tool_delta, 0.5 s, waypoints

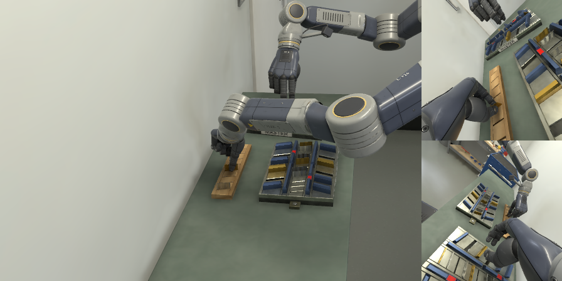R 172 657 1517, 0 100 0, -33 0 -94, 16, tips 15 31 125, 24 62 125, 6 62 125, -10 40 66, -22 39 60. L -3 729 1299, -14 99 7, 5 8 -100, 0, tips 15 -40 124, 16 -52 126, 7 -44 72, -10 -40 64, -21 -40 58. Base. Camera 759, -4 45 89, 100 8 0

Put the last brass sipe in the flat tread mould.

R500500500500500500501t500500500i500500500m500500500l500500500 L500501469t501487496i502512495m500500495r500500495l501500497 B500500500
